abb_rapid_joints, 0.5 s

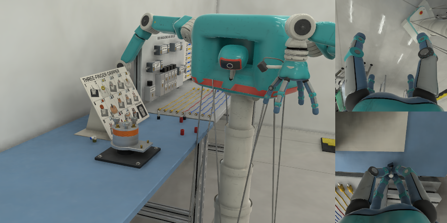R joints -37 97 -37 73 150 -36 45, 48 -728 45, 1 10 -99, -36 -93 -10, 4, tips 0 -10 122, 10 0 123, 0 8 123, -7 0 123. L joints 38 81 -24 128 -86 101 -37, 337 366 305, 0 0 -100, 0 -100 0, 126, tips 0 73 123, 73 0 123, 0 -73 123, -73 0 123. Torso joints 552. Base. Camera 1255 792 536, -69 -68 -26, -71 71 3
T_ROB_R: MoveAbsJ [-36.8,96.6,-36.9,73.3,149.7,-35.7,44.5], vmax, fine, tool0;
T_ROB_R: g_MoveTo 3.8;
T_ROB_R: Set_thumb [0.0,-9.7,122.4];
T_ROB_R: Set_index [9.9,0.0,123.3];
T_ROB_R: Set_middle [0.0,7.5,123.0];
T_ROB_R: Set_ring [-7.3,0.0,123.0];
T_ROB_L: MoveAbsJ [37.7,81.5,-24.1,127.5,-85.8,101.3,-37.0], vmax, fine, tool0;
T_ROB_L: g_MoveTo 126.1;
T_ROB_L: Set_thumb [0.0,72.7,123.1];
T_ROB_L: Set_index [72.8,0.0,123.1];
T_ROB_L: Set_middle [0.0,-72.8,123.1];
T_ROB_L: Set_ring [-72.8,0.0,123.1];
Set_torso [551.7];
Set_base [0.0,0.0,0.0];

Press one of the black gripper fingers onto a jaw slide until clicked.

T_ROB_R: MoveAbsJ [-45.5,100.5,-30.4,75.8,154.8,-35.8,41.9], vmax, fine, tool0;
T_ROB_R: g_MoveTo 0.0;
T_ROB_R: Set_thumb [0.0,5.8,112.3];
T_ROB_R: Set_index [-15.5,0.0,105.6];
T_ROB_R: Set_middle [0.0,-16.0,106.2];
T_ROB_R: Set_ring [16.7,0.0,105.8];
T_ROB_L: MoveAbsJ [37.7,81.5,-24.1,127.6,-85.8,101.3,-36.9], vmax, fine, tool0;
Set_base [0.0,-0.1,0.0];
